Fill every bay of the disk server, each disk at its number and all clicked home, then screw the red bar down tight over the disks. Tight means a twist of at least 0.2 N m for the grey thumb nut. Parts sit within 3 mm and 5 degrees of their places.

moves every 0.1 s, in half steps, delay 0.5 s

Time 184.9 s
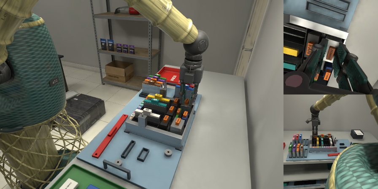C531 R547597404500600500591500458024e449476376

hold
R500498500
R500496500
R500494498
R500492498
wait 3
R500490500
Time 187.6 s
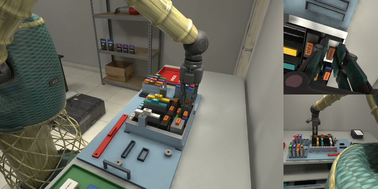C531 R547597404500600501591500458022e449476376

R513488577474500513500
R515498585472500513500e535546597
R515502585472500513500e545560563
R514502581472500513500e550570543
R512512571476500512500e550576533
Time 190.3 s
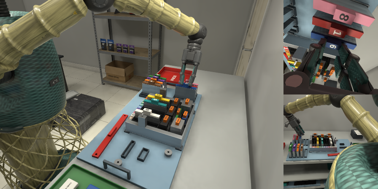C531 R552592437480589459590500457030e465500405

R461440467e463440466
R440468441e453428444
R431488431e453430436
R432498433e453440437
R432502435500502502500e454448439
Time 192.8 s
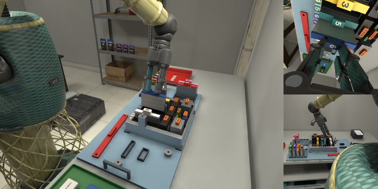C531 R510579395480589460590501457030e434462369

R500508502
R498508500
R499508502
R500510502
R500508502
R499508502
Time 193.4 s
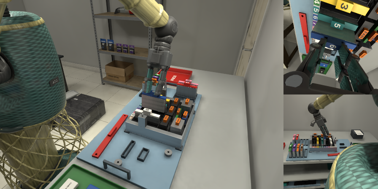C531 R510581395479589460590501457030e435463370

R498508500e507506494
R500508500
R500508500
R499510502
R499510502
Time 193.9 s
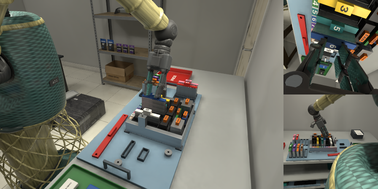C531 R510584395479589460590501457030e436464371

R500508502
R500508500
R500508500
R500508500
R500508502
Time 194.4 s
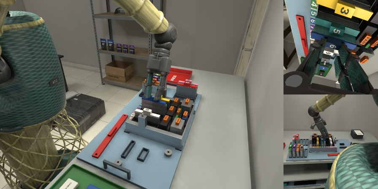C531 R510587395479589460590501457030e438465370

R500510502
R500510502
R500508500
R498508500e504506493
R499508502
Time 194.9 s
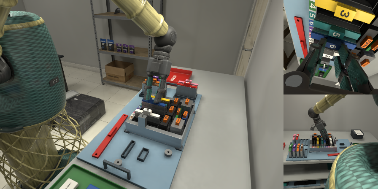C531 R510590395480589460590501457030e439466371

R500508502
R500512502
R500514502
R500516502
hold
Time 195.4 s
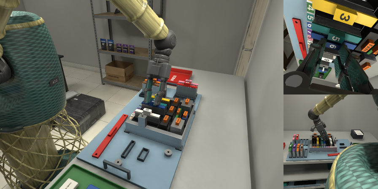C531 R510593395480589459590501457030e440467371

hold
hold
R500506502
R500498502
R500494502
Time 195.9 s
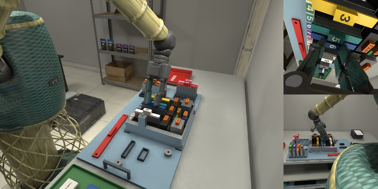C531 R510593395480589459590501457030e441468371

R500490500
hold
hold
hold
hold
R500490500
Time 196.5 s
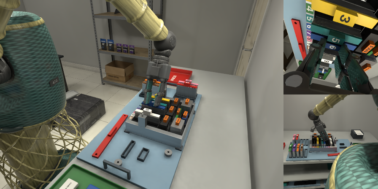C531 R510594396480589459590501457030e440467372

R500482500e494496491
R500478500
R500482500
hold
R499496502
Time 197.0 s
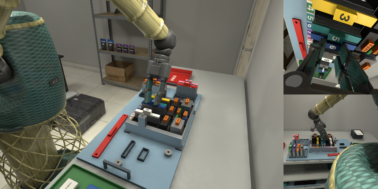C531 R510593395480589460590501457030e440467371

hold
hold
hold
R500504500
R500508502
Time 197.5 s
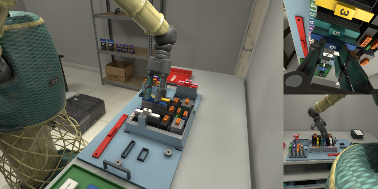C531 R510588395479589460590501457030e438466370

R499508502
R498508500
R500508500
R500508500
R500508500
R500508500
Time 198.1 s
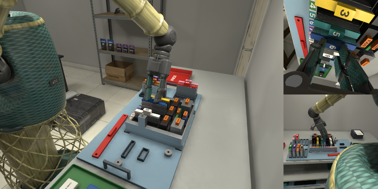C531 R510589395480589460590501457030e439466371

R502506500
R502506500
R500508500e507506494
R500510500
R500512500
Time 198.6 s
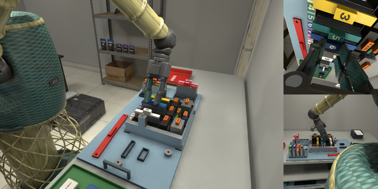C531 R510592395479589460590501457030e440467371

R502516500
hold
hold
R502510500
R500504500
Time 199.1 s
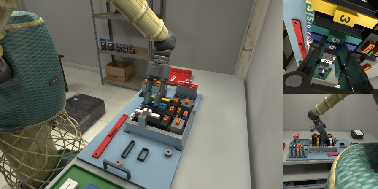C531 R510594395480589460590501457030e441468371

R500500500
R500494500
hold
hold
hold
R500498500500500500515
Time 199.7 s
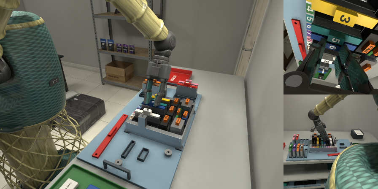C531 R510594396480589460590501457030e441468371

R500502500500500500508
hold
hold
hold
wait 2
R500484502e496498493
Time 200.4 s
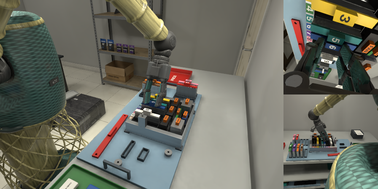C531 R510594395480589460590501457038e440467371

R500466502500500502505
R500450502
R504446507e480482501
R522456530498500500500e500498516
R543472549e521514536
R556490560e537528550
R562500565498500500500e545538557
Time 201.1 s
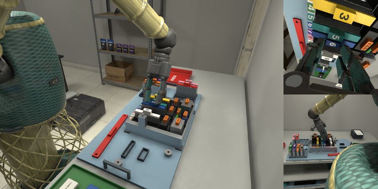C531 R510590396480589460590501457042e439466370

R564502566e546544559
R562502567498500500500e546546559
R562502567e544548559
R563504569498498499500e542552560
R562504567498498499500e540556560
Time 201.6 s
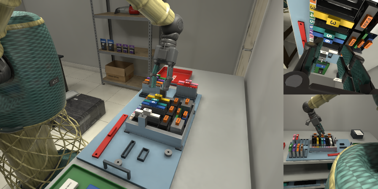C531 R519580405479589459590501457043e441467377

R564502566498498499500e539562564
R567500568e539570566
R564504566498500499500e539576566
R550520553498500499500e534574555
R536540538498498499500e533570531
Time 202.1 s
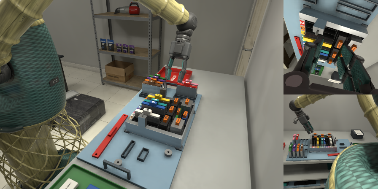C531 R536581423478588458590501457043e453481393

R519550520e530556503
R507548504e518532491
R500540498e509518496
R498528500e506512499
R498516500500500500500e504506499
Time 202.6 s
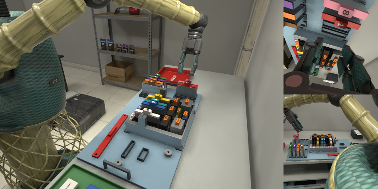C531 R553582441478587456590501457043e464500410

hold
hold
R500500500500500500460
R500500500500500500460
R500500500500500500460
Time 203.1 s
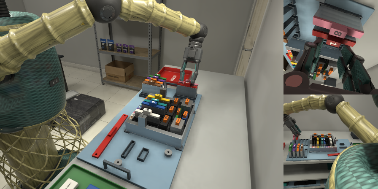C531 R555594444479587455591500458043e468510410

R500500500500500500470
hold
hold
R500484500
R500466500
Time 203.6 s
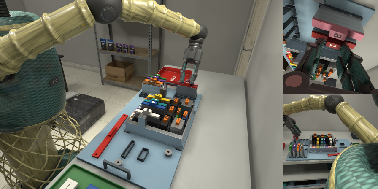C531 R555594444479587455590500457030e469510410

R500448498
R498436499
R500424498e489472497
R499418496e488472495
R491412490e482460492
R475420484e473448482
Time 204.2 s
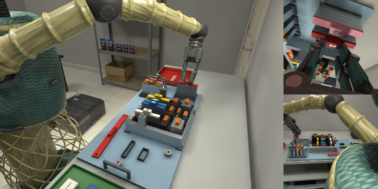C531 R556590444479587455591500457030e467507411

R450446467e463428458
R428480452e456418439
R420492444500502502500e454418431
R419494442e452426432
R417496442e449434435
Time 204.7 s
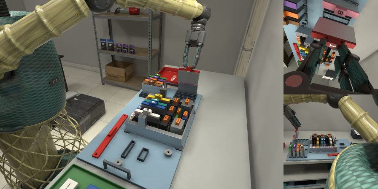C531 R554569442479587455591500458030e462496408

R418498446e450442438
R431514453
R448536466
R473550484
R493552498e515516492
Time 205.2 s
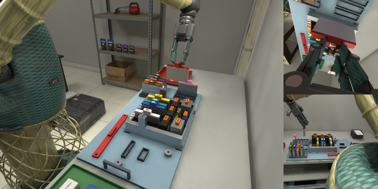C531 R537564429479587455590500457030e452478394

R500544502
R500532498
R498516499
hold
R500498502
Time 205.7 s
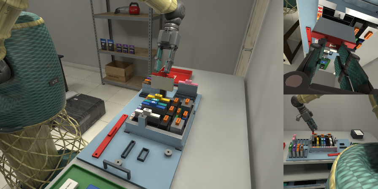C531 R521570419478587455590500457030e443469384

hold
hold
R502502501500500502500
R505506503
R505510503
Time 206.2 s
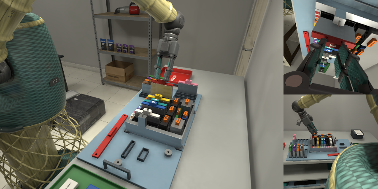C531 R521578419478587455590501457030e446472383

R500508502
R499508502
R500508502502500500500
R500510500
R500510500
R500508500
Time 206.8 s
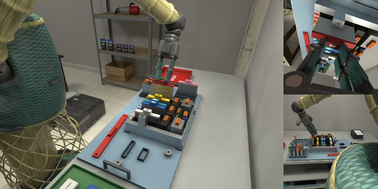C531 R522579419477587455590502457030e447473384

R500510502e507508496
R500512502
R500510500
R500508502
R500510502
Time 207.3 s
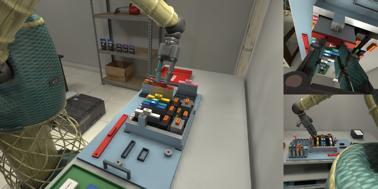C531 R522582419477587456590502457030e448474384

R500510502
R500508502
R500508502
R500508502
R499508502
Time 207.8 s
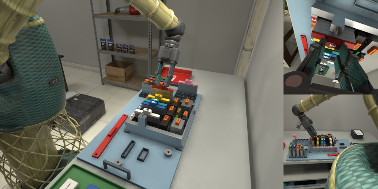C531 R522585419477587456590502457030e450476384

R499508502
R500508500
R500510500e507508494
R500512500e507508494
R500512500e506508499
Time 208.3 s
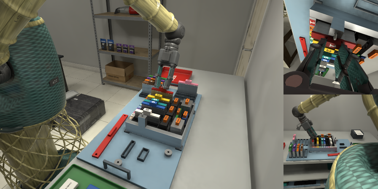C531 R522588419477587456590502457030e451477385

R500510502e506506500
R500514502
R500514502
R500516502
R502514501
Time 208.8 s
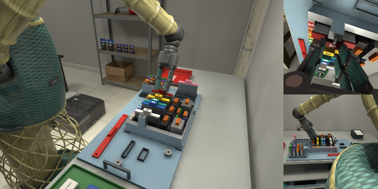C531 R522591419478587456590501457030e451478384

R502514501
hold
hold
R502508501
R502502501
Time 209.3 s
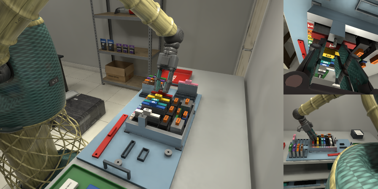C531 R521592419477587456590502457030e452479384

R502498501
R502494501
hold
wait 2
R500492502
hold
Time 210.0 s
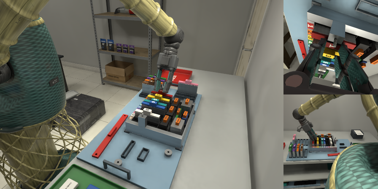C531 R521592419477587456590502457030e452479385

hold
hold
R500498502
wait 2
R500490502
R500482502
R501478504e494496493
R501480504e496496493
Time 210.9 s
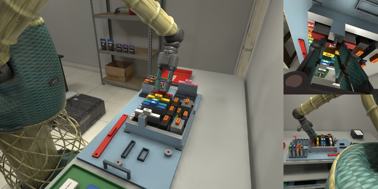C531 R521592419477587456590502457030e452478385

R500488502
hold
hold
hold
R500500500
R500504500
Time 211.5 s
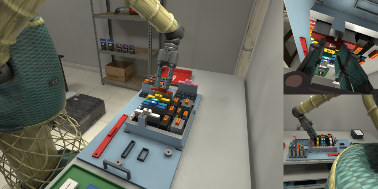C531 R521588419477587456590502457030e450477384

R500506500
R500508500
R500508500
R500508500
R500508502
R500508502
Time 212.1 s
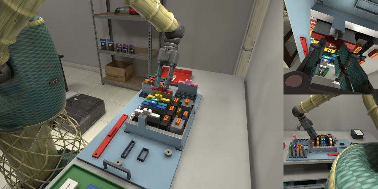C531 R521588419477587456590502457030e450477384

R500508500
R500508500
R500508500
R500508502e506508499
R500512502e506508499
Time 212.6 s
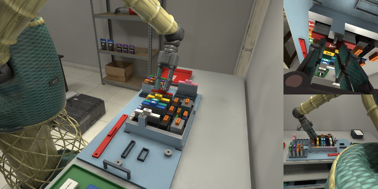C531 R521591419477587456590502457030e451478385

R500516502e506508500
hold
R502518501
hold
hold
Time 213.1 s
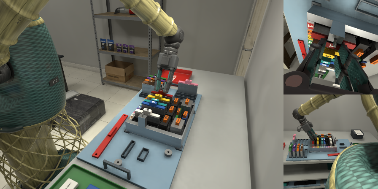C531 R521592419477587456590502457030e452479384

R500508500
R500502500
R500496502
R500492502
hold
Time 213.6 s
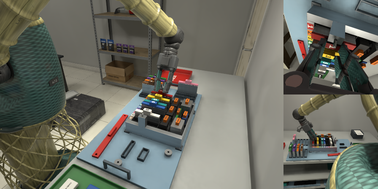C531 R521593419477587456590502457030e452479384

hold
hold
hold
R500490502
R499482502
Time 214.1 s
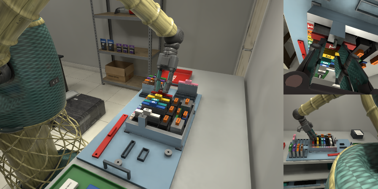C531 R521592419477587456590502457030e452479385

R499478502
R500482500e496496493
R500488500e500500492
hold
hold
R500498502
